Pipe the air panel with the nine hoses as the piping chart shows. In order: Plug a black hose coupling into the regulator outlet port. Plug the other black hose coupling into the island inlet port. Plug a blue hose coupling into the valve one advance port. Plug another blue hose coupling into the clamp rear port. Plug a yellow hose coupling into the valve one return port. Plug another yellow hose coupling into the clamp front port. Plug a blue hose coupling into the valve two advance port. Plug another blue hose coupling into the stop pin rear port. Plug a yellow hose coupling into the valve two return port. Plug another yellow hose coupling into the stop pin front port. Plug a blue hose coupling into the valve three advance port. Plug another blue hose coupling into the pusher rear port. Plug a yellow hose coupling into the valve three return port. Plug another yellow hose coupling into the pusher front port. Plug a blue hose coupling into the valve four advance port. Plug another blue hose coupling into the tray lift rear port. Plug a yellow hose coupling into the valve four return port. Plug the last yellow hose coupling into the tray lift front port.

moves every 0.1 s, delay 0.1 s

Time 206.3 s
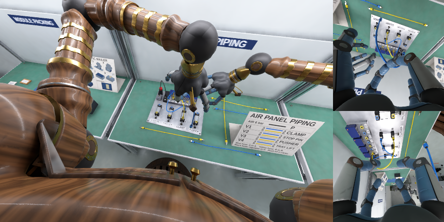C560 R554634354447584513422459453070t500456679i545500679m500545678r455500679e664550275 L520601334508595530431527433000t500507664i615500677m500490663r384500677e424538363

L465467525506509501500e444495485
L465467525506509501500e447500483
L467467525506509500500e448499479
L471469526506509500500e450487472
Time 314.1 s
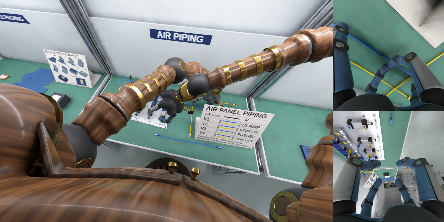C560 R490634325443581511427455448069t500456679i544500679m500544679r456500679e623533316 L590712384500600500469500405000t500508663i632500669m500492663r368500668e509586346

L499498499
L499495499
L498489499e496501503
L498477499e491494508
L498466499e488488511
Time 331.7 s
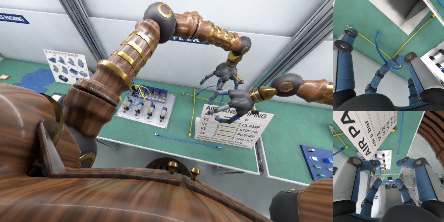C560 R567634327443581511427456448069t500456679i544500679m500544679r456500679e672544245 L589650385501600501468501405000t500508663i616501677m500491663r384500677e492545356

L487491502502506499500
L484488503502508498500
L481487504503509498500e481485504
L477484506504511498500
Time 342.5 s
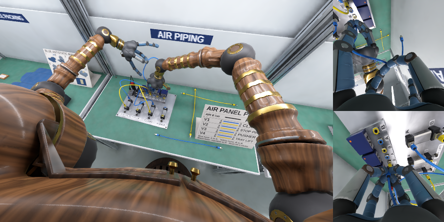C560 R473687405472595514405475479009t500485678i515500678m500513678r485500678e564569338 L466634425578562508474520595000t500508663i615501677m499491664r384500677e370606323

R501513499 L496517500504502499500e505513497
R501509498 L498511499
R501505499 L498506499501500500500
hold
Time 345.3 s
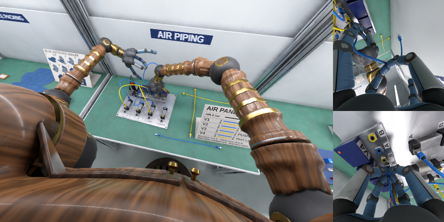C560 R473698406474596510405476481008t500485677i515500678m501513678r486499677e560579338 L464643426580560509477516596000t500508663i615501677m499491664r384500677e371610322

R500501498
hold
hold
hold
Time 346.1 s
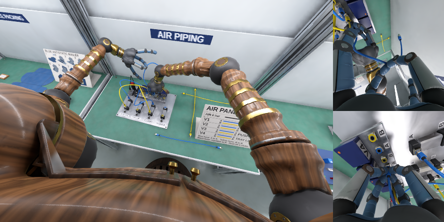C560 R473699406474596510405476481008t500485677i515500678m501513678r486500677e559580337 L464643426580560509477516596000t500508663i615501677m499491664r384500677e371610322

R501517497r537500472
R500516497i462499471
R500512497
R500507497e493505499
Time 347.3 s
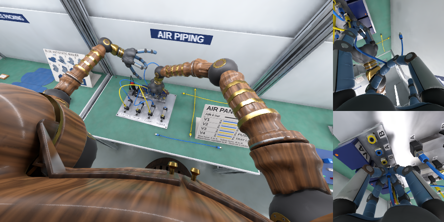C560 R473700406474596511405476481007t500486677i515501678m501513678r486500677e558580337 L464643426579560509477516596000t500508663i615501677m499491664r384500677e371610322

Rt500516490i473500483m499474483r525500484
Rt500504498i493500497m500493497r506500497
Rt500499500i501500500m500501500r499500500
Rt500499500r499500500
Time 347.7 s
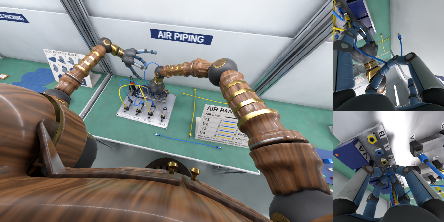C560 R473700406474596510405477481009t500485677i516501679m501514679r485500678e558580337 L464643426580560509477516596000t500508663i615501677m499491664r384500677e371610322

Rt500498499i501500499m500501499r499500499
Rt500498499i502499499m500502499r498500499
Rt500497499i503499499m500503499r498500499
Rt500498500r497500500
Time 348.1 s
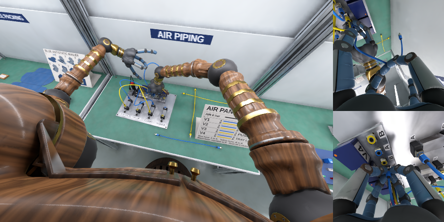C560 R473701406474596510405476481014t500482677i518501678m501515678r483500677e558581337 L464643426580560509477516596000t500508663i615501677m499491664r384500677e371610322

R501499498i501500500m500503500
Rt500501501m500501501
R501497498t500502500r498500501
R502492497
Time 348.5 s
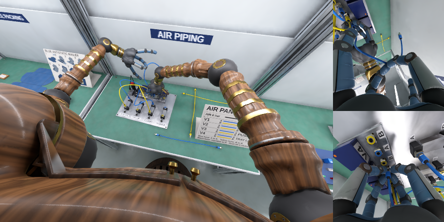C560 R473701406474596510405476481018t500481677i519501678m501518678r482500677e559580337 L464643426580560509477516596000t500508663i615501677m499491664r384500677e371610322

R505487497
R510482497
R514480496i501500500r501500500
R516485497t500499501i501500501m499502500e512491501
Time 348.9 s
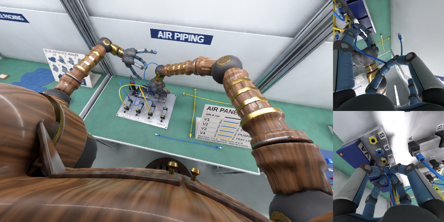C560 R476695405474596511405477481017t500482677i519501678m501519679r480500677e565574338 L464643426580560509477516596000t500508663i615501677m499491664r384500677e371610322

R513490499t500498501i502500501m499501499r499500501e505495501
R508495499t500497502m498500499
Rt500497501r498500501
Ri501499500m498500499
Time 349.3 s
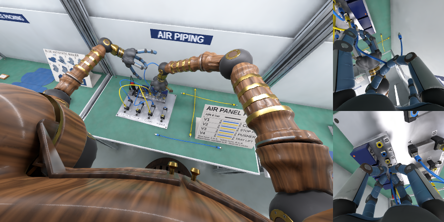C560 R480692405474596510405476481022t500480678i521501679m501522679r480500678e567572338 L464643426580560509477516596000t500508663i615501677m499491664r384500677e371610322

Rm498500499
hold
hold
Rm498499500r499500500
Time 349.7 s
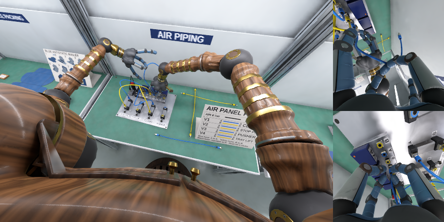C560 R480692405474596510405476481024t500479678i522500679m500522678r479500678e567572338 L464643426580560509477516596000t500508663i615501677m499491664r384500677e371610322

R506498500t500493500i506500500m498506500r493500500
R515497502501498499500t500488500i512500500m498513500r488500500
R528495505502496499500t500484500i516500500m499520499r484500500 L502498498501501500500
R539494508502495499500m500516500e524500498 L503498497502503499500
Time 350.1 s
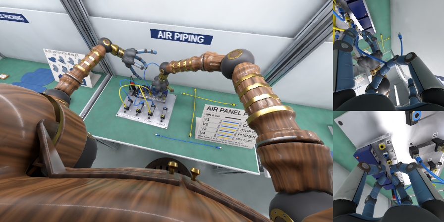C560 R483692405475596511405477480035t500473678i526500678m499527678r474500678e570571338 L464643426580560509477516596000t500508663i615501677m499491664r384500677e371610322

R545493509502494499500m501507501e527499497 L504497496502505499500
R547493509502494498500m501500501e528502496 L504496496503507499500
R544491509502494498500e525502496 L505496495503508499500
R538488510502493498500m501498500e521499495 L505496494503508499500
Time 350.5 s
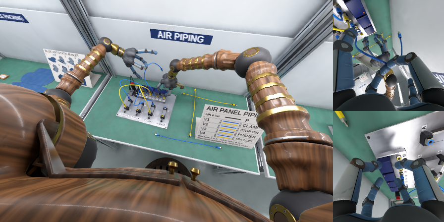C560 R504689411476596512407481470060t500461678i538500678m499541679r462500678e586569336 L465642425581558504486513598000t500508663i615501677m499491664r384500677e372610324

R529480511502492498500e512496498 L505496495504508499500
R518472512503491497500e505491499 L505496495504508499500
R508464514504489496500e499488501 L504496495503508500500
R500459514504488496500e492487502 L503497496502506500500
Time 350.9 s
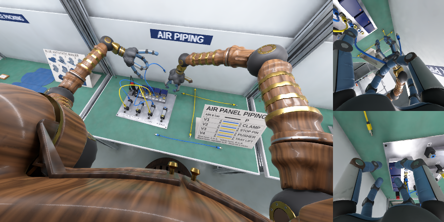C560 R514680417478597513411486457058t500461679i539500678m500539679r462500678e591563335 L467641423582557497498507600000t500508663i615501677m499491664r384500677e374610326

R497455516504488496500e488484502 L503497497501504500500
R495454516504488496500e485485503
R496460513503490497500e487489502
R498469510503493498500e489492502
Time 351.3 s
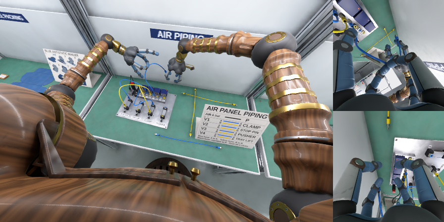C561 R513660424481597515420494440058t500461678i539500678m500539679r462500678e587554336 L468640422582558494503506600000t500508663i615501677m499490664r384500677e375609328

R499482505502495499500
R500491501
R500498499
hold
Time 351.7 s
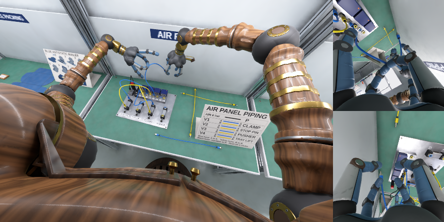C560 R512653427481597516424496435058t500461678i539500678m500539679r462500678e586552336 L468640422581558494503506600000t500508663i615501677m499490664r384500677e375609328

hold
hold
hold
hold
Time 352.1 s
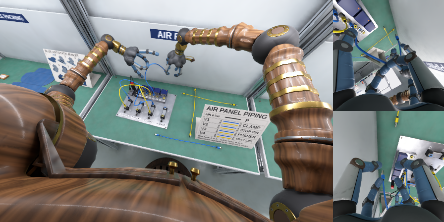C560 R512654427481597516424496436058t500461678i539500678m500539679r462500678e586553336 L468640422582558494503506600000t500508663i615501677m499490664r384500677e375609328

R489502505503500499500t500502500i498500500m500498500r501500500
R477505512505500498500t500504499i495500498m500494498r505500498
R472508513505500498500t500501500i499500500m500498500r501500500
R475509512505501498500t500504499i494500498m500493498r506500498e466514505
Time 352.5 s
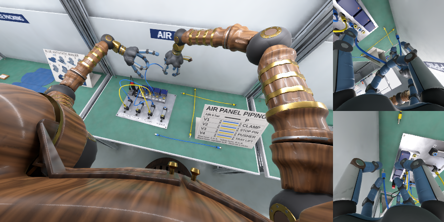C560 R507655430482597519424499435055t500463678i537500678m500537678r463500678e580554337 L467640422581558494503506600000t500508663i615501677m499490664r384500677e375609328

R482511508t500509497i487500495m500487495r513500495e472515503
R490511504t500501500i499500500m500499500r501500500e479515502
R497508500t500496502i506500503m500506503r494500503
Ri509500504m500509504r491500504
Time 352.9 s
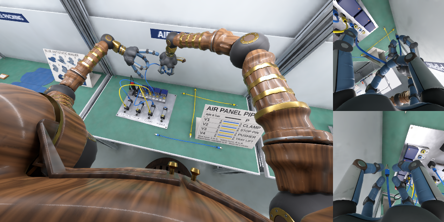C560 R498660434484596523423503436042t500468677i530500676m500530676r470500676e570559338 L468639422581558494503506600000t500508663i615501677m499490664r384500677e376609328

R501499498
hold
hold
hold
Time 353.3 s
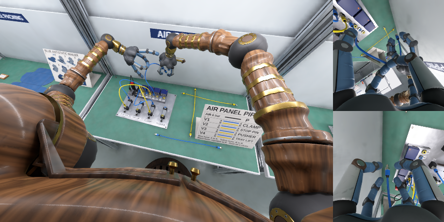C560 R498660434484596523423503436053t500464679i536500679m500536679r463500679e570559338 L468639422581558494503506600000t500508663i615501677m499490664r384500677e375609328

Rt500502500i498500500m500498500r501500500
Rt500508500i493500500m500492500r507500500
Rt500513500i488500500m500487500r512500500
Rt500513500i488500500m500487500r512500500
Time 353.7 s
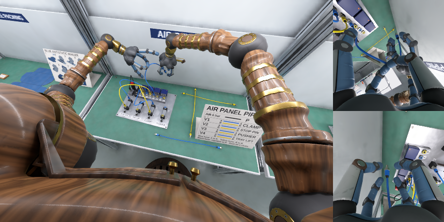C560 R498660434484596523423503436044t500469679i533500679m500532679r467500679e570559338 L468639422582558494503506600000t500508663i615501677m499490664r384500677e375609328

Rt500513500i487500500m500487500r513500500
Rt500511500i487500500m500487500r513500500
Rt500506499i494500499m500493499r508500499
Rt500504499i493500499r507500499
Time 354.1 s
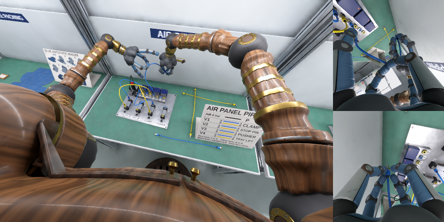C560 R498660434484596524423503436015t500484680i518500680m500518681r481500680e570559338 L468639422582558494503506600000t500508663i615501677m499491664r384500677e375609328

Rt500506496i493500495m499489494r508500495
Rt500511494i485500491m499481489r515500491
Rt500515491i481500487m499475485r520500487
Rm499476485r521501487
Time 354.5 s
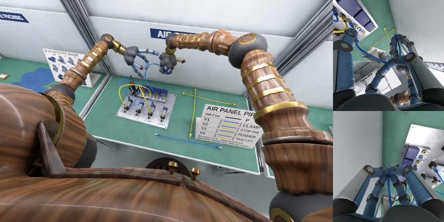C560 R498660434484596524423503436011t500486678i514500677m501516679r484499678e570559338 L468639422582558494503506600000t500508663i615501677m499491664r384500677e375609328

Rt500516491i481500488m499475484r522501486
Rt500516490i480500487m499474483
hold
Ri481499488r522502486
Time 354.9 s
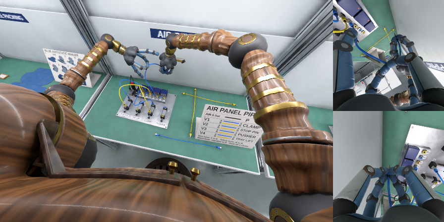C560 R498660434484596524423503436010t500487678i513500677m501516679r484499678e570559338 L468639422582558494503506600000t500508663i615501677m499490664r384500677e375609328

Lt500487487i506499497m501522479r494500497
Lt500499494i519499490m501507490r481500490
Lt500510499i520500489m501493498r479500488
Lt500511500i520500487m502490499r484500489
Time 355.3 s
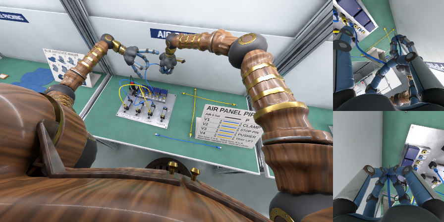C560 R498660434484596524423503436010t500487678i513500677m501516679r485499678e570559338 L468639422582558494503506600001t500511661i631500669m498490661r369500669e375609328

Lt500511502i514500489m502488502r487500490
Lt500505501i510500492m501493502r489500491
Lt500501500m500498501
Rt500516490i480499488m498474483r523503486 Lt500499500
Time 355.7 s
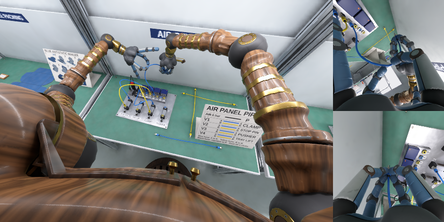C560 R498660434484596523423503436010t500487678i513500677m501516679r484499678e570559338 L468639422582558494503506600021t500521663i645500659m500480662r356500659e375609328

hold
hold
R501499494500501501500 L498497498
R501501489500504502500 L495495499
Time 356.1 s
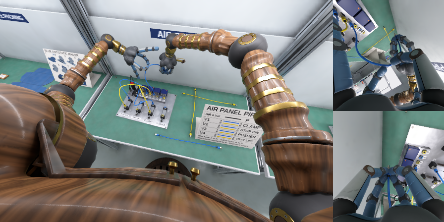C561 R498660434484596523423503437010t500487678i513500677m501516679r484500678e571559338 L467639422582558494503506600020t500520663i646500658m500480663r354500657e375609327

R501503482499507503500i481498488r522503486 L491491499
R502505475499509505500 L487486499
R502506466499511506500e519488497 L481480500500499500500e495487502
R502508458498513506500e518483496 L478476500e493483502
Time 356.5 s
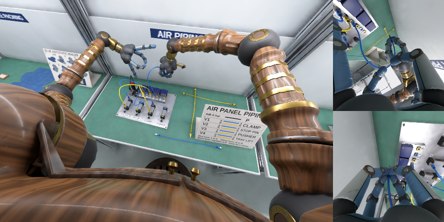C561 R499663423481595525415497448010t500487678i513500677m501516679r484500678e579553337 L461634422582557494502506600020t500520663i646500658m500480663r354500657e372606326

R501510453498514506500e517484496 L476477500498498502500e493482502
R501512451498513506500e518490495 L476480500496496504500e493482502
R502512450497513506500e521498495 L479483499495494505500e492482500
R502513448497513506500e521504496 L482488499494492506500
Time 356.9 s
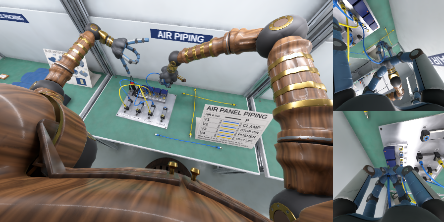C560 R499669403478594526406488467010t500487678i513500677m501516679r484500678e588546335 L451625423579561496496511599020t500520663i646500658m500480663r354500657e368598325

R501515450498512506500t500515491i482498489m497474484r521504487e523512496 L484494499492490508500
R501519452498512506500e520517497 L486498498490489509500
R501522458498511505500 L487500497490488510500
R501524464498509505500 L487501497490488510500
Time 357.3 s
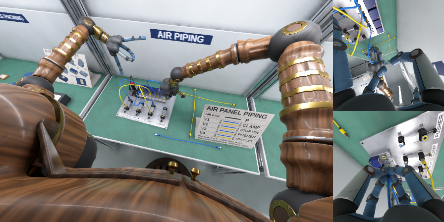C560 R499677383475593529403479485010t500487678i513500677m501516679r484500678e597551333 L443625423571570500477524594020t500520663i646500658m500480663r354500657e363591324

R501525473498508504500 L486501498490488510500
R501526481499506503500e502527501 L488501498490489510500
R501522488499504501500e500520501 L487501498491489510500
R501517493e498517502 L487501498491488510500
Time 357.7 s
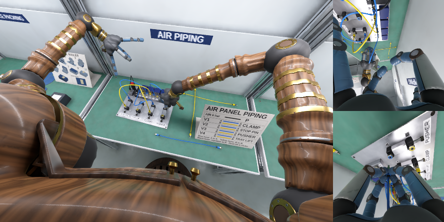C560 R499689374474592529404474494010t500487678i513500677m501516679r484500678e600562333 L436627422560580500456533584020t500520663i646500658m500480663r354500657e361583324

R501511497e497513501 L487501497490488510500
R500507498e497508501 L487501498490489510500
R501503499501500501500e497503501 L488501498490489510500
R501501498e497501501 L488501498490488510500
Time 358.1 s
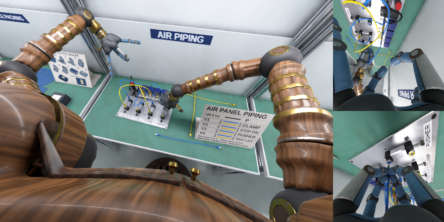C560 R499692374474592529403474495010t500487678i513500677m501516679r484500678e600565333 L431628422550587497439537570020t500520663i646500658m500480663r354500657e361576325

R501499498500500500500i483497490m497475484r521505487e497501501 L487501498491488510500
Re497501501 L487501498491489510500
L487501498490489510500
R501499499 L487501498490488510500e512484514
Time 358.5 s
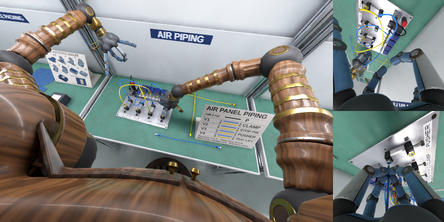C560 R500692374474592529404474495010t500487678i513500677m501516679r484500678e600565333 L423629421536593490421536549020t500520663i646500658m500480663r354500657e364566329

L487502498490488510500e513486514
L487501498490489510500e515488515
L490501498492490509500e515491516
L491501498493491508500e513493512
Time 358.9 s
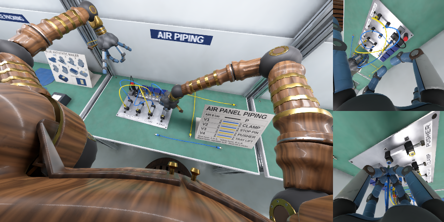C560 R500692374474592529404474495010t500487678i513500677m501516679r484500678e600565333 L417631421525595481409530529020t500520663i646500658m500480663r354500657e368561333

L493500499495494506500
L495500498496496504500
L498499498498497502500
L500499498
